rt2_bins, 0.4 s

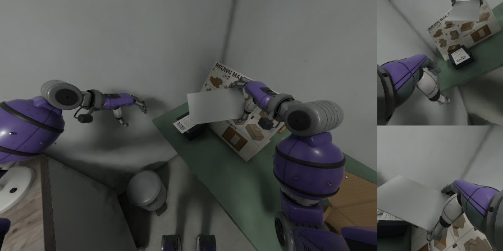R 486 -171 1073, 47 27 -84, 85 14 52, 96, tips 15 -19 119, 21 110 122, 4 110 123, -12 110 120. L 485 218 996, 12 -12 -99, -70 70 -17, 73, tips 15 -3 124, 21 -91 125, 4 -91 125, -12 -91 122. Base. Head 0 51. Camera 134 0 1371, 63 0 -77, 0 -100 0

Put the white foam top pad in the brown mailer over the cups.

0 97 170 97 131 141 176 0 128 128 128 128 128 128 129 129 128 128 127 128 128 128 128 128 128 128 60 128 128 128 128 128 128 128 128 128 128 128 128 128 128 128 128 128
